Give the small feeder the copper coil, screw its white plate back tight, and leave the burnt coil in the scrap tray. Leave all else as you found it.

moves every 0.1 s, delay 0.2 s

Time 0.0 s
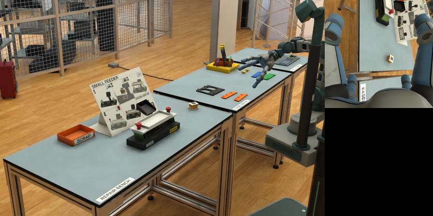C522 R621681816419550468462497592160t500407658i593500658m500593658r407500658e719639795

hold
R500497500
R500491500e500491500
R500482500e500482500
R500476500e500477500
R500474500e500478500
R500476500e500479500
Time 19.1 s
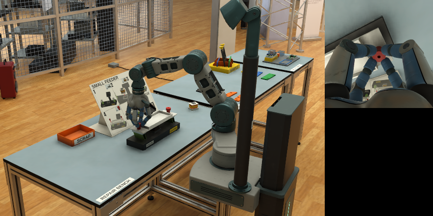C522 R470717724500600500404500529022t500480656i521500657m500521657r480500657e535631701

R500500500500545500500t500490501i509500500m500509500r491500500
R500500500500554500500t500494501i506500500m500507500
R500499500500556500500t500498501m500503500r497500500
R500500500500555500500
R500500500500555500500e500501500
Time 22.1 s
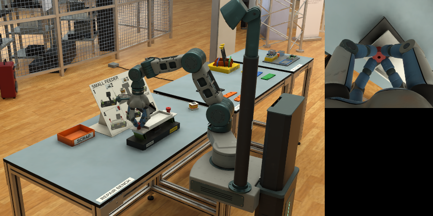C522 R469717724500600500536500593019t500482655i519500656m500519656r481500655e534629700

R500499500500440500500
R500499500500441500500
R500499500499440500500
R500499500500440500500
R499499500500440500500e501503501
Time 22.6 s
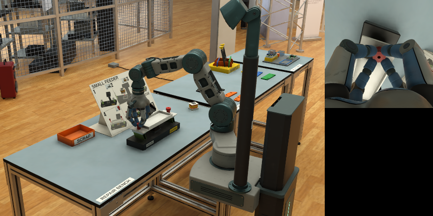C522 R470717724500600500434500575019t500482655i519500656m500519656r481500655e535630701

R499499500500440500500
R499499500500440500500
R499499500500440499500
R499499500500440500500
R499499499500440500500e501504501
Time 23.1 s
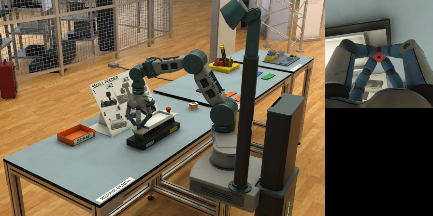C522 R470717724500600500403500475019t500482655i519500656m500519656r481500655e535631701

R500499499501440500500
R500499499501440500500
R500499499500441500500
R500499499500440500500
R500499499500440500500
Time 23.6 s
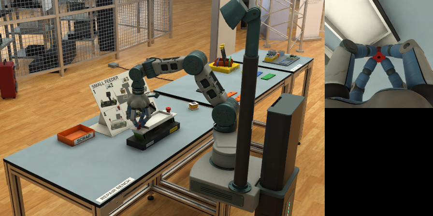C522 R470717724500600499478499403019t500482655i519500656m500519656r481500655e536632702

R500499499501440500500
R500500499501440500500e501504499
R500500499500444500500
R500499499500464500500
hold
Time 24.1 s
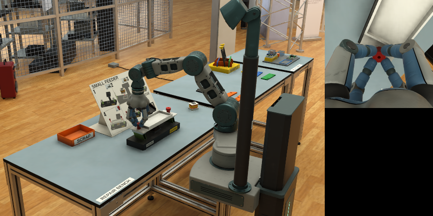C522 R469717724500600500575500434019t500482655i519500656m500519656r481500655e535634702

Rt500534474i450500451m500451452
hold
hold
R500499500500501500500t500519489i470500480m500470480r529500481
R500499500500503500500t500501500i500500501m500501500r499500500
R500498500500506500500t500498500i502500500m500502500r498500500
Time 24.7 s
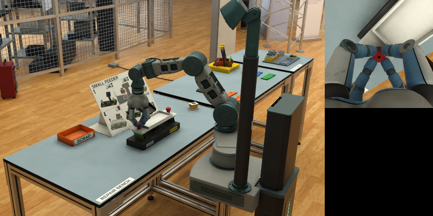C522 R469717724501600500582500443019t500481655i519500656m500519656r481500655e535633702

R500498500500512501500t500496500i504500500m500504500r496500500
R500499499500530501500t500493500i507500499m500506500r493500500
R501499500500549500500t500491501i509500500m500508501r492500501
R500500500500558500500i507500500
R500500500500560500500i504500501r496500501
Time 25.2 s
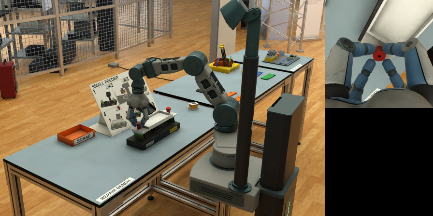C522 R469716724500600500551500414034t500473656i527500656m500526656r474500656e536633702

R500500500500560500500t500499501i501500501e501502500
R500500501500559500500
R501500501499559500500
R500500499499559500500
R500500499500559500500
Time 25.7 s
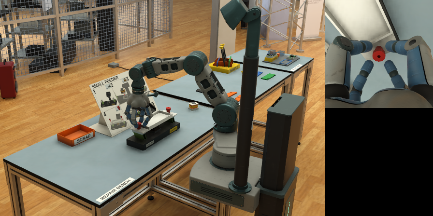C522 R470716724500600500447500415041t500470658i531500657m500530657r470500657e536632702

R500500500500559500500
R500500500500560500500
R500500501500560500500
R500500500499559500500e501500501
R500500500499559500500
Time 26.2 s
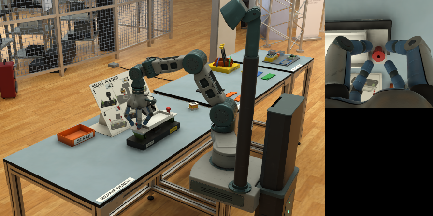C522 R469716724500600501400500508041t500470658i531500658m500530657r470500657e535631701

R500500500500559500500
R500500500500559500500
R500499500500559500500e501500500
R501500500500560500500
R500500500500560500500
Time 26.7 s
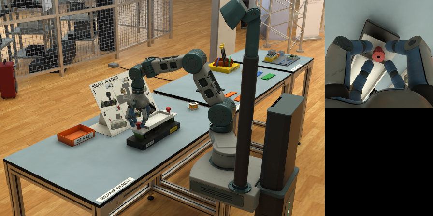C522 R469716724500600500460500592041t500470658i531500658m500530657r470500657e535630701

R499500500500559500500
R500500500500559500500
R500500500500559501500
R500500500500559500500e501500500
R500500500500559500500
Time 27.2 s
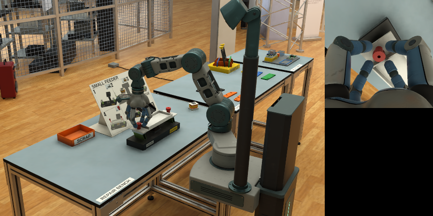C522 R469716724500600500563500578041t500470658i531500658m500530657r470500657e534629700

R500500501500560500500
R500500499500555500500
R500500500500535500500
R500499500500513500500
hold
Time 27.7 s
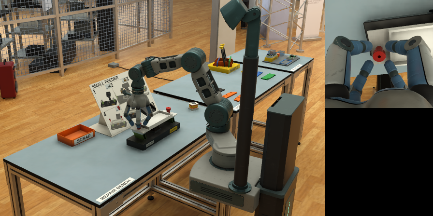C522 R469716724500600500600500494041t500470658i531500658m500530657r470500657e534628700

hold
hold
R501501500t500512500i488500500m500489501r511500501
R500501500500499500500
R500501500500496500500t500512500i488500500m500488500r512500500
R500501500500491500500t500505497i492500496m500492496r508500496
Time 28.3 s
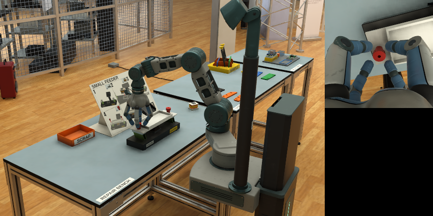C522 R470716724500600500600500493032t500475658i526500658m500526658r474500658e534628700

R500501500500472500500t500517490i474500484m500474484r525500484
R500501500500452500500t500528480i459500467m500459468r540500468
R500500500500442500500t500534475i452500457m500452457r547500458e503504502
R500499500500440500500t500536472i450500452m500450452r549500453
R500499500500440500500i450500450m500449450r549500451
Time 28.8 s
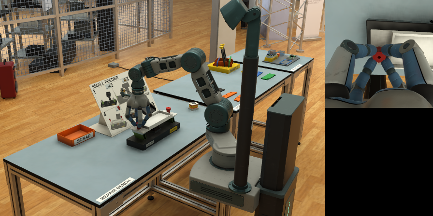C522 R469717724500600500591500542019t500482656i519500656m500520657r481500656e534629700

R500499500500440500500
R500499500500440501500
R500499500499440500500
R500499500499440500500
R500499500500440500500
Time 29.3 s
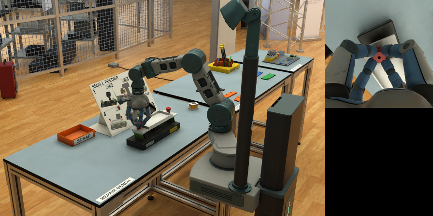C522 R470717724500600501504499600018t500482656i519500656m500519657r481500656e534630701

R500499500500440500500e502504502
R499499500500440500500
R499499500500440500500
R499499500500441500500
R499499500500441500500
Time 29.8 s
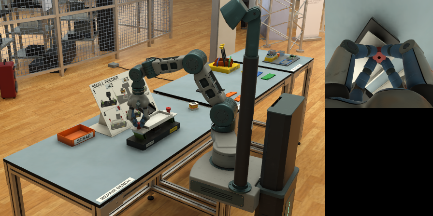C522 R470717724499600500413499549018t500482656i519500656m500519657r481500656e535631701

R499499500500440500500
R499499499500440499500e501504500
R499499499500440499500
R499499499500440500500
R499499499500440500500
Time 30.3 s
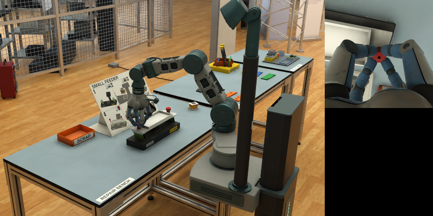C522 R470717724500600500416500446018t500482656i519500656m500519657r481500656e535632702

R500499499501440500500
R500499499501440500500
R500499499500440500500
R500499499500440500500e501505501
R500499499500440500500
